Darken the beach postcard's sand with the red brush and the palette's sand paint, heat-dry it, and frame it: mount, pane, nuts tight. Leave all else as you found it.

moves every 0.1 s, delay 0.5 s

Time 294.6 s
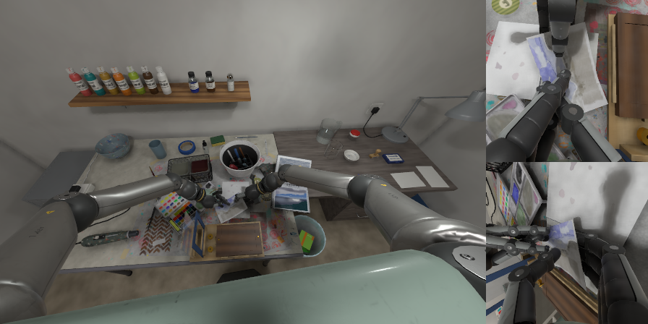C552 R497703348433574495572566521016t500482645i523515647m500516647r477515647e589606307 L476704340558581506509501400000t500478643i523497654m500468658r477494655e400598287 E491552

Rt500505500m500495500 Lr500491500
Rt500501499i500499499m500500499r500498499 Lr500490501
Rt500506497i500497498m500498498r500495497 Lr500492502
Rt500512494i500495497m500495497r500493496
Rt500515492i500493497m500493497r500491496
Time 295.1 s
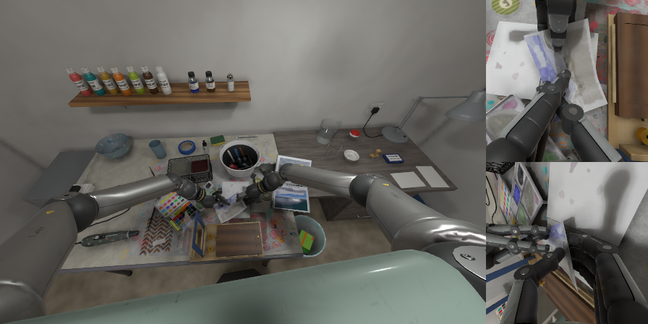C552 R498702348433574495572566521002t500489645i523507647m500509647r477508647e591605307 L476704340558581506509501400000t500478643i523497654m500468658r477491654e400597287 E491552

L498501498
Rm500492497 L496496498r500494502
Rt500513494 L494490499r500495502
L493484499r500499501
R500496499501500500500 L490481500r500504500
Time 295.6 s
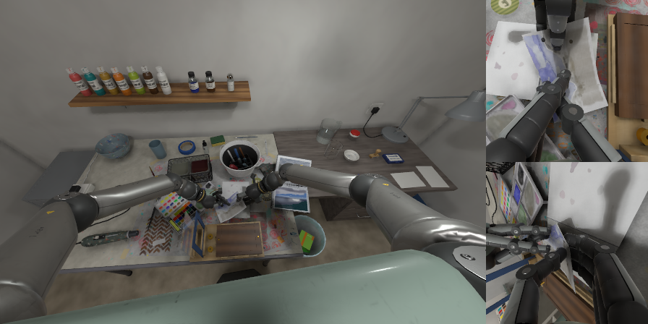C552 R498702348433574495572566521000t500492644i523504646m500506646r477506646e590605307 L476704340559581505509501400000t500478643i523497654m500468658r477488654e400598287 E491552

R500491498502501499500 L486482501e489487501
R501486498502502498500 L482483502r500505500
R501482498502502497500 L480483503r500505500
R501478497503502496500m500491496 L481485503
R502477495503503495500 L485488503
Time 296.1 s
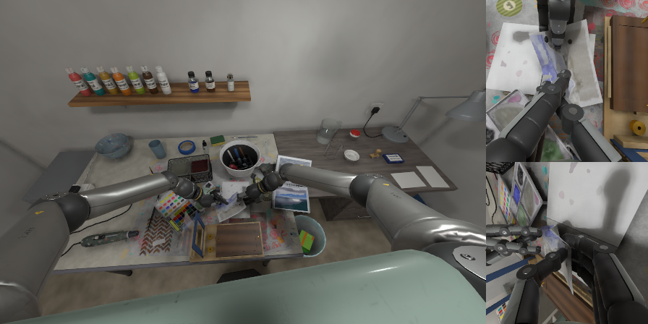C552 R498702348433574495572566521000t500493644i523502645m500506646r477504646e591605307 L473698340558581505509500400000t500478643i523497654m500468658r477484656e395594285 E491552

R503474492503504495500 L490492501
R503470490503504494500
R504467489504504493500
R505467488504504492500
R505472489503504493500
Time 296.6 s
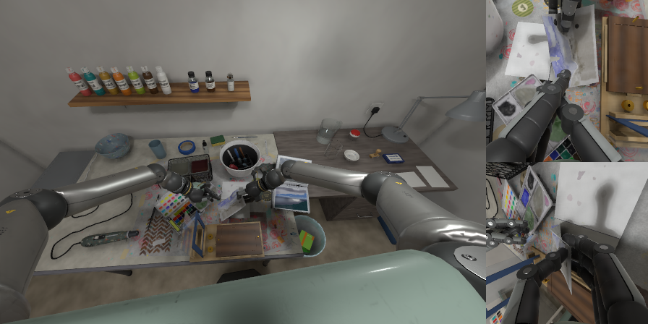C552 R499693347437578501576561521000t500493644i523502645m500507646r477504646e597602306 L464690342558581506509500400000t500478643i523497654m500468658r477489656e390589284 E491552

R503476491503503495500
R502485494502502497500 L500499500
R501493497
R500499499500500499500
hold
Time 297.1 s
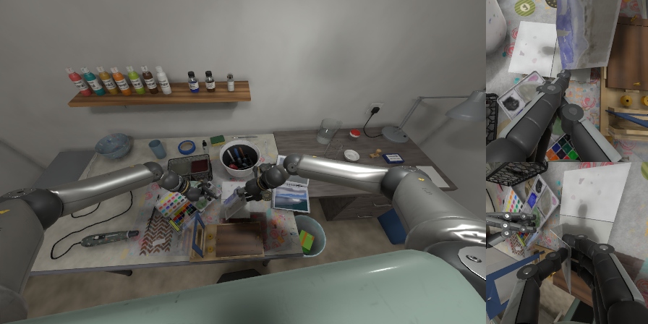C552 R501676342449585512585549518000t500493644i523502645m500507646r477504646e606594306 L462689342558581505509500400000t500478643i523497654m500468658r477490656e388587284 E491552

R500499499
R500498493500501500500m500490495r500495498 L502502497500502500500
R500497484501503500500 L506506494500504501500
R500496474502504500500 L511511490500507503500
R500495466503505500500 L515515488500510504500
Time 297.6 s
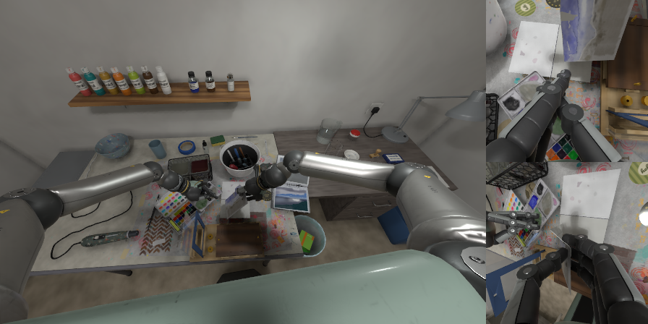C552 R502672341452587514587545517000t500493644i523502645m500507646r477504646e606592307 L462689342558581505509500400000t500478643i523497654m500468658r477490656e388587284 E491552

R501495461503506500500e507504490 L515518488500510504500
R500495461502507500500 L514518489500509503500
R500496462502507499500 L509517491500507502500
R499498465502505499500 L504515496
R498502468502504500500 L501513498
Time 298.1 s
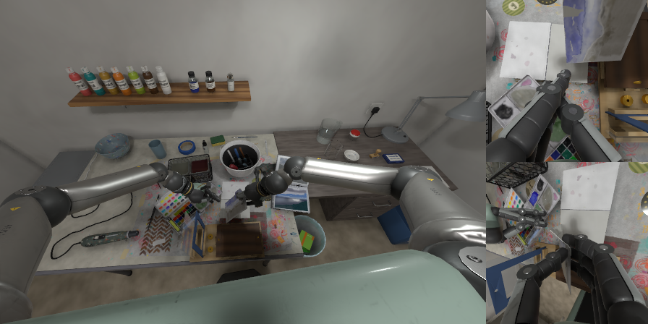C552 R502671333453586518588545514000t500493644i523502645m500506646r477504646e608593305 L465693339557582500501500400000t500478643i523497654m500468658r477490656e391588286 E491552

R498507470 L500510499
R498508476 L502506499
R498508482 L505502499
R498505489 L509500499
R499503494 L513499500e509499506
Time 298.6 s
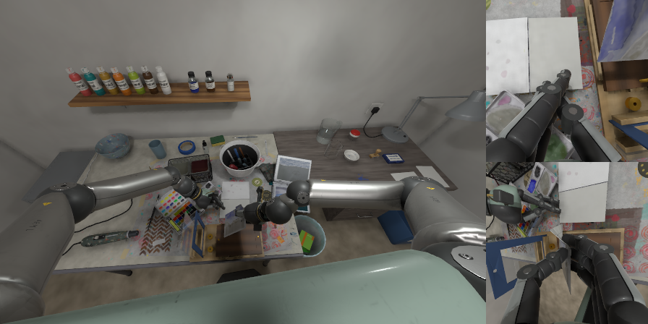C552 R502670312457586528590544506000t500493644i523502645m500507646r477504646e611598298 L471703336553584494489499401000t500478643i523497654m500468658r477490656e401593291 E491552

L515499500
L514499500
L515499499
L515499499501500500500
R500499499 L514499500
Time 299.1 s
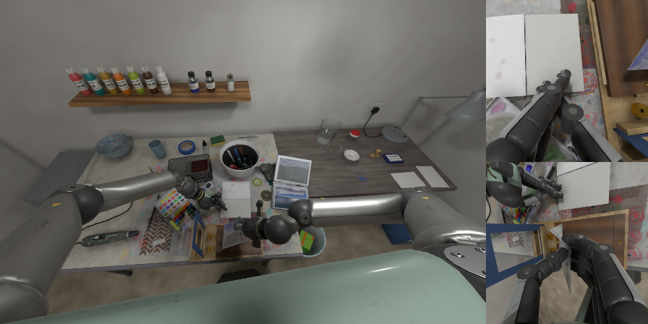C552 R501673304457586528590544506000t500494644i523502645m500507646r477504646e612602294 L474705336553584494489500401000t500478643i523497654m500468658r477490656e404594292 E491552

Rt500511494m500489495 L514499500
L515499499
L515499499
L513499499
L509499500
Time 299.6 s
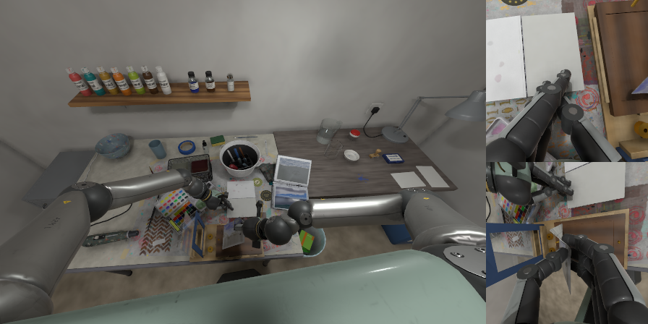C552 R501673304457586528590544506000t500494644i523502645m500507646r477504646e612602294 L481705336553585494489500401000t500478643i523497654m500468658r477490656e407595293 E491552

L504494499
L498483499
L492475499
L490473499e484483502
L493479499
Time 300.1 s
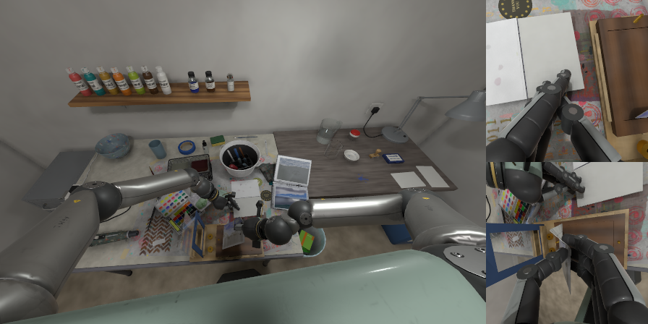C552 R501673304457586528590544506000t500493644i523502645m500506646r477504646e612602294 L489705336553585494489500401000t500478643i523497654m500468658r477491656e412597295 E491552

L497490498
hold
hold
hold
R499504499
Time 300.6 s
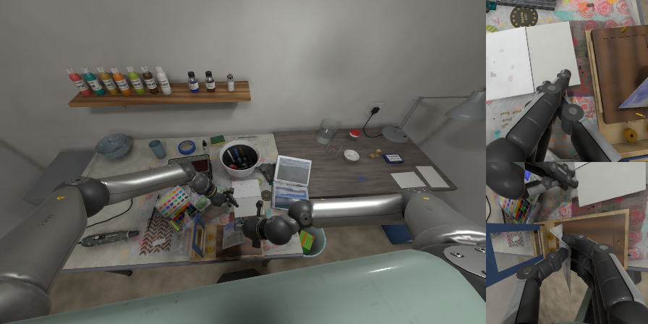C552 R501674304457586528590544506000t500493644i523502645m500506646r477504646e612602294 L487694337553585495489501401000t500478643i523497654m500468658r477490656e405591295 E491552

R499510499m500488494r500495498
R499515499
R500517499500499500500
R503516499
R507515499
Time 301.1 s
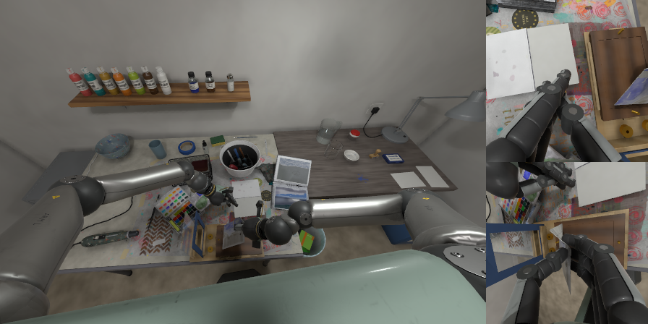C552 R501674304457586528590544506000t500493644i523502645m500506646r477504646e612602294 L486694336553585494489500401000t500478643i523497654m500468658r477490656e405591295 E491552

R510514499
R510513499
R509513500
R508513500
R507513499500500499500
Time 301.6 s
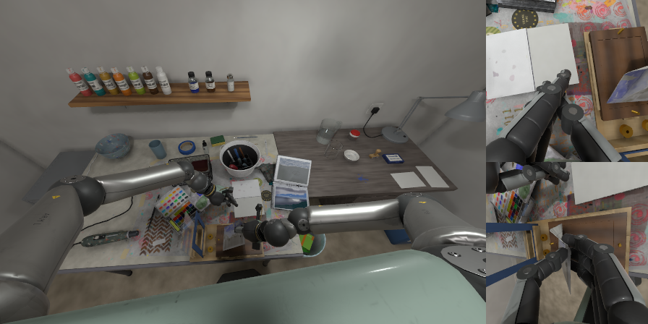C552 R502682304456586528590544506000t500493644i523502645m500506646r477504646e612604292 L486694336553585494489500401000t500478643i523497654m500468658r477490656e405591295 E491552

R505513499500500498500
R503512499501500497500
R503511499501500496500
R502508499500500496500
R501506499500500497500
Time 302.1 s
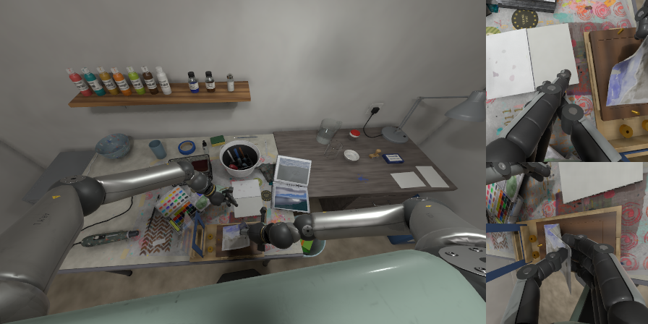C552 R507690305457586528590543506000t500493644i523502645m500506646r477504646e614604289 L486694336553585494489500401000t500478643i523497654m500468658r477490656e405591295 E491552

R500503500
hold
hold
hold
R499499499500497499500
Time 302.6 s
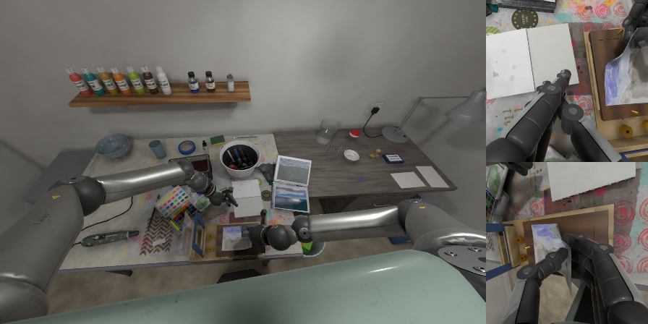C552 R509696305462588528592538507000t500493644i523502645m500506646r477504646e612606289 L486694336553585494489500401000t500478643i523497654m500468658r477490656e405591295 E491552

R498499498500495499500
R498500499500496500500
hold
Rt500510495i500497499m500487494
hold
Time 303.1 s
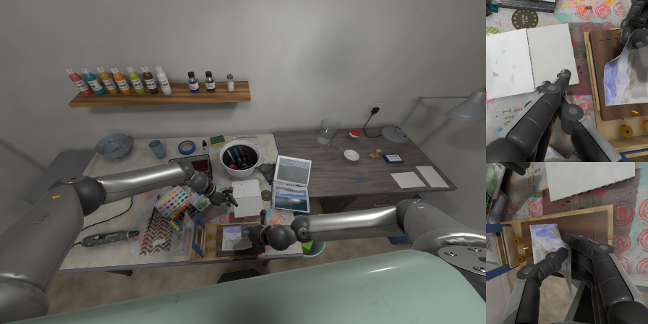C552 R509696305462588528592537507000t500493644i523502645m500506646r477504646e612606289 L486694336553585494489500401000t500478643i523497654m500468658r477490656e405591295 E491552

L500499499500501500500
R500499499500499500500 L499498495500506500500
R500499499500498500500 L497497491499513500500
L496496488499519499500
L496495485499523499500
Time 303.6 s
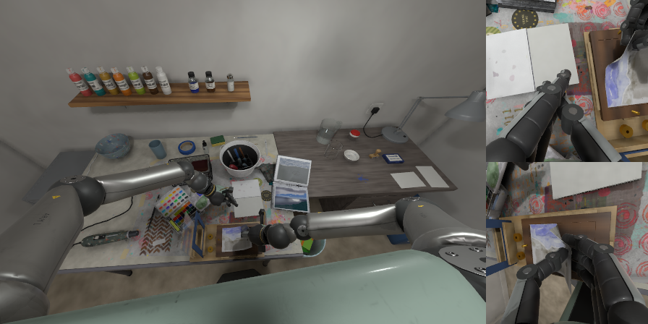C552 R508696305461588526592537511000t500493644i523502645m500506646r477504646e612606290 L486694336553585494489500401000t500478643i523497654m500468658r477490656e405591295 E491552

L496495483499524499500
L496495483499525499500
L495495483499526499500
L496495483499525499500
L496495483499525499500e528485514
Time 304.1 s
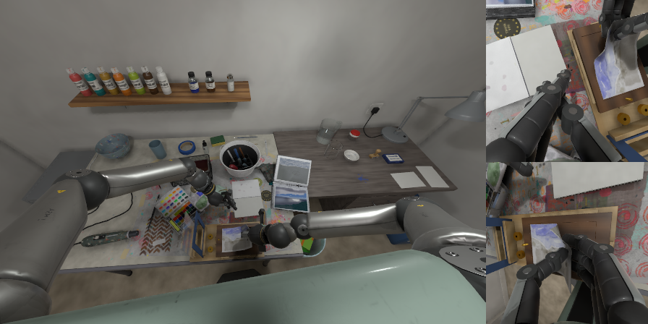C552 R508696305461588525592537513000t500493644i523502645m500506646r477504646e612605290 L485693331551584479463499407000t500478643i523497654m500468658r477490656e409587299 E491552

L496495483499524500500
L496496484499523500500
L497498483499521499500
L498502483499516499500
L498505483499513500500
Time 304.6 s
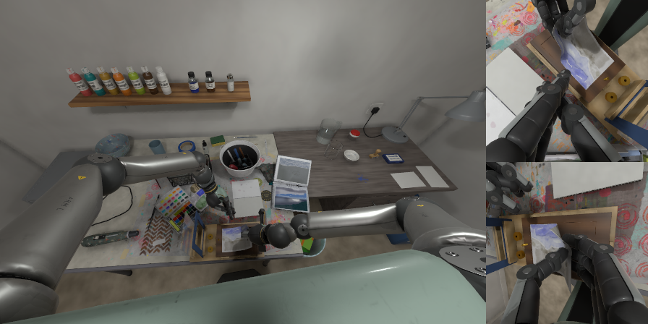C552 R508696305461588525592537513000t500493644i523502646m500506646r477504646e612605290 L483690321537582457424500435000t500478643i523497654m500468658r477490656e421580306 E491552

L499508485500508500500
L500510486500504500500
L500513485e501515495
L500514486e500516495
Ri500496498m500486493r500496499 L500511489500500500500e500512496
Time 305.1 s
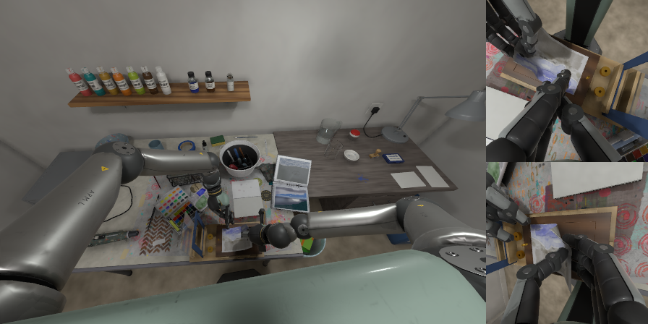C552 R508696305461588525592537513000t500493644i523502646m500506646r477504646e612605290 L481690314522581446407500462000t500478643i523497654m500468658r477490656e430577309 E491552

L500508492e501507497
L500504495
hold
hold
L499499499
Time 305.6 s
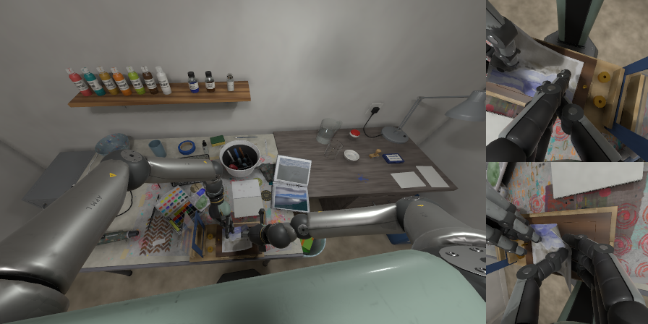C552 R508696305461588525592537513000t500493644i523502645m500506646r477504646e612605290 L482697306519581444405500468000t500478643i523497654m500468658r477490656e432583307 E491552

hold
R499500499
R498500499 L499500499
hold
hold
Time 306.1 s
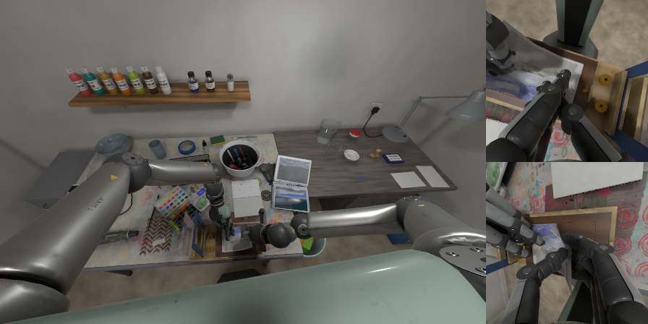C552 R508696305461588525592537513000t500493644i523502645m500506646r477504647e612605290 L482698305519581444405500468000t500478643i523497654m500468658r477490656e432584307 E491552

L499499499
hold
L499500499
L499503499
L499506499
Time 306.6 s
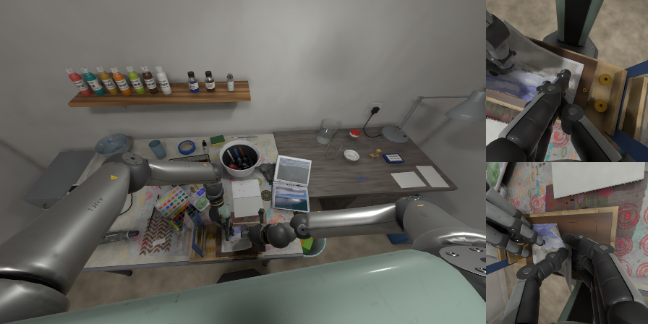C552 R508696305461588525592537513000t500493644i523502645m500506646r477504647e612605290 L481698305519581444405500468000t500478643i523497654m500468658r477490656e432584307 E491552

L499507499
L499506499
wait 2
L497505498
R500500499t500505498i500498499m500493497r500498499 Lr500496500
R501501499t500499500i500499500m500499500r500499500
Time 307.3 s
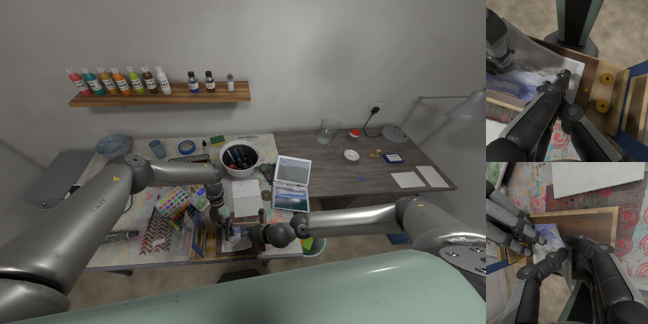C552 R508696305460588525592537513000t500493644i523502645m500506646r477503646e611606291 L482700306519581444405501468000t500478643i523497654m500468658r477492655e433585307 E491552

R503502499i500501500m500501500r500501500
R505502499r500501500 Lr500496501
R507502499 Lr500495502
R509501500
R511500500t500497500i500502499m500504500r500504500 Lr500496501
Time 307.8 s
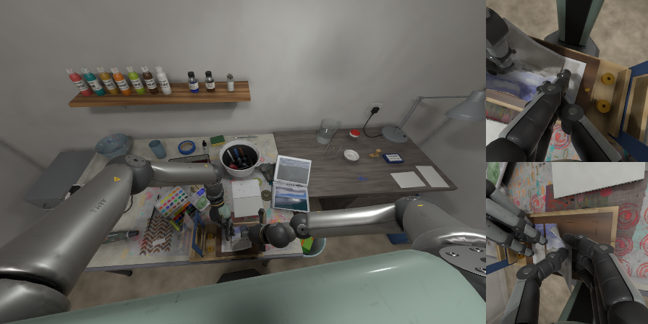C552 R508696305460588525592537513000t500493644i523502645m500506646r477504647e611606291 L482700306519581444405501468000t500478643i523497654m500468658r477493655e433585307 E491552

R513499500t500492500i500509499m500510499r500510500 Lr500496501
R512498500t500487500i500513499m500514499r500514500
R512497501t500485500i500516499m500511500r500512500 Lr500501500
R510492501t500497500i500510500m500500501r500502500
R508483501t500499500i500511500m500499501r500502500
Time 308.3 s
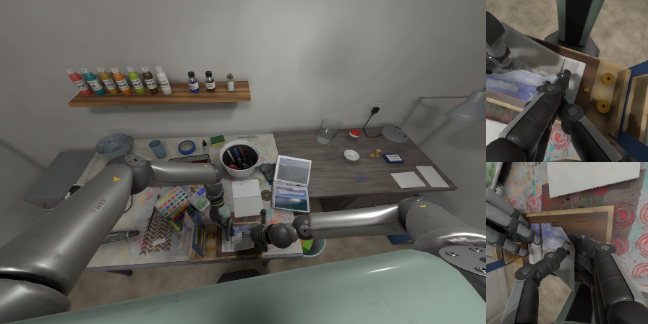C552 R511698305460588525592538513000t500490644i523506646m500507646r477505647e614604289 L482700306520581444405501468000t500478643i523497654m500468658r477490656e433585307 E491552

R509479502t500497500i500517500m500504500r500505500
R506481501t500497500i500517499m500505500 Lr500508499
R504487500501501500500i500513499r500505500 Lr500508498
R501493500i500507500 Lr500505499
Ri500502501 Lr500502499
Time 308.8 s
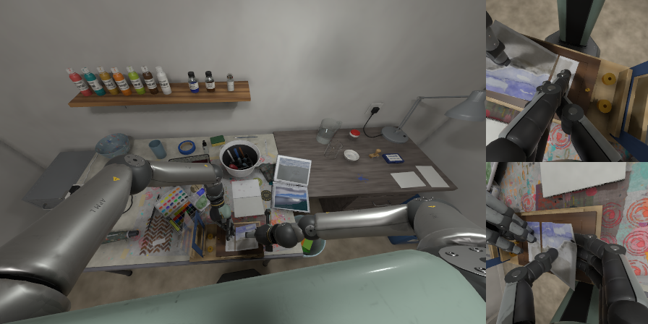C552 R515696305460588524592538514023t500478645i523514646m500518646r477517647e618601288 L482700306520581445405502468000t500478643i523497654m500468658r477483657e433585307 E491552

Ri500499501 Lr500504499
Ri500496501
Ri500494501 Lr500506498
Ri500494501
Ri500494500
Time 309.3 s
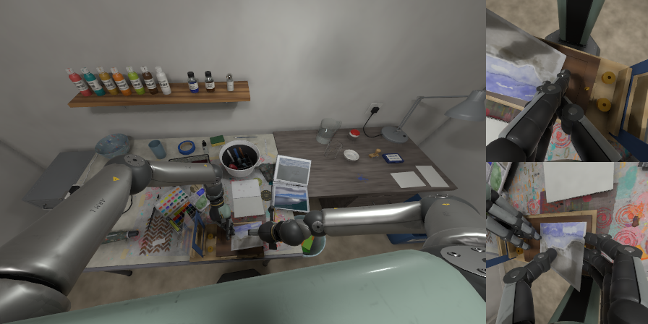C552 R517690305460588525592537513029t500475645i523532645m500523646r477523647e620598288 L482700306520581445405502468000t500478643i523497654m500468658r477490656e432585307 E491552

Ri500495500
Ri500496500 Lr500507498
Ri500497500 Lr500507498
Lr500508498
hold
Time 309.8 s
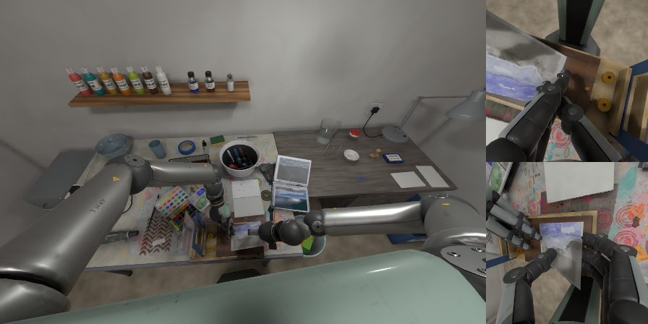C552 R517690305460588525592537513029t500475645i523527647m500523647r477523647e620598288 L482700306520581445405502468000t500478643i523497654m500468658r477490655e432585307 E491552

Lr500508498
Lr500507498
L496500497r500506499
L496492499
Ri500501500 L498484501r500502500
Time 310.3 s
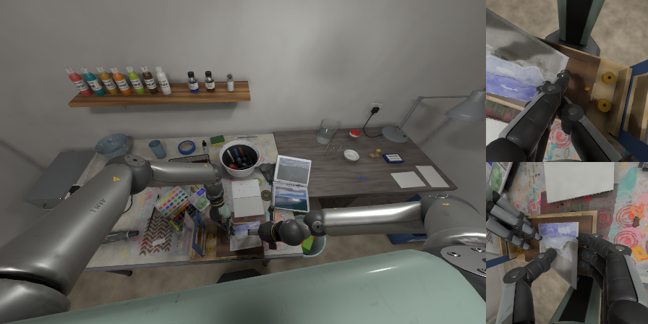C552 R517690305460588525592537513029t500475645i523522647m500523647r477523647e620598288 L482700306520581445405502468000t500478643i523497654m500468658r477491655e433585307 E491552

L499479502r500496501
R499501498 L499483500r500494501
R498503499498499499500i500501500
R496505499497498499500
R495507501496498500500
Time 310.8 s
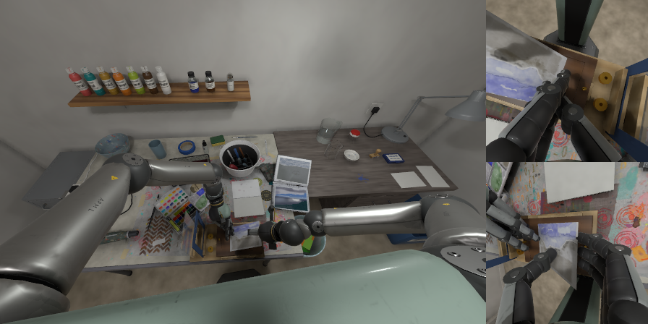C552 R517690305460588525592537513029t500475645i523522647m500523647r477523647e620598288 L481698306519581444405500468000t500478643i523497654m500468658r477497654e432584307 E491552

R495509500495498500500
R495508500495498499500 L500499499
R495507499496499499500
R495506499496499499500
R495506499497498499500
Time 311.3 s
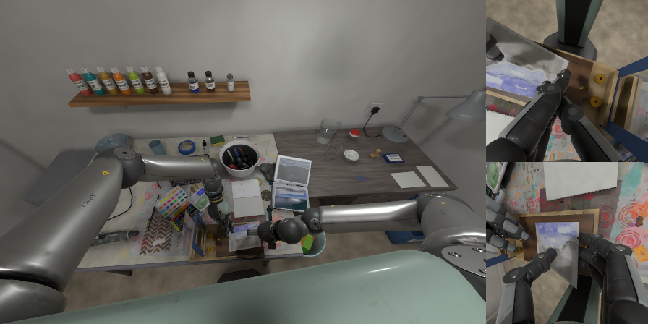C552 R516691305461589522592537514029t500475645i523523647m500523647r477523647e619598289 L481693307519581444405500468000t500478643i523497654m500468658r477491655e429580308 E491552

R495506499497498499500
R496506499497499499500
R497505500498499500500
R497503499498499500500
hold
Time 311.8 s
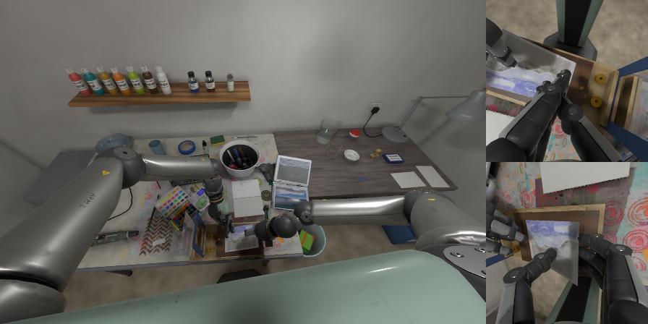C552 R513696305461591513592537513029t500475645i523523647m500523647r477523647e613601293 L481693307519581444405500468000t500478643i523497654m500468658r477491655e430580308 E491552

hold
hold
L499495504
Rt500498500i500502499m500502500r500502500 L498491510
R499500500501500498500 L498487516
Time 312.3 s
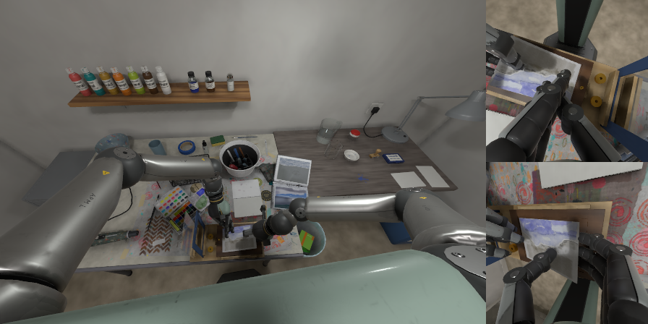C552 R512698305461592508592537513029t500475645i523523647m500523647r477523647e611602295 L481693307519581444405500468000t500478643i523497654m500468658r477491655e430580308 E491552

R497500499501500496500i500503500m500502500 L498484519
R495500498501500495500t500496500i500506500m500505500r500504500e486502511 L498483521
R495500498501500493500t500498500i500504500m500502500r500502500e483503512 L498483520
R495501499501500492500t500495500i500507500m500505500r500505500 L498486516
R495501498501500493500t500498500i500504500m500502500r500502500 L499490511
R494500498501500493500t500495500i500506500m500505500r500505500 L499494506
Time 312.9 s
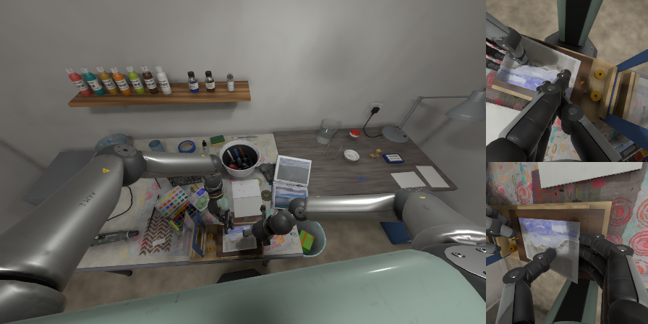C552 R512699305463593509593535513032t500474645i523525646m500524647r477525647e609603296 L481689312519581444405500468000t500478643i523497654m500468658r477491655e432577309 E491552

R495500498501500493500t500498500i500503501m500502500r500502500 L499497501
R495501499501500493500t500495500i500506501m500505500r500505500
R495501499501500493500t500497500i500503500m500502500r500502500
R495501498501500494500t500495500i500505500m500505500r500505500
R495501498501500494500t500497500i500502500m500502500r500502500
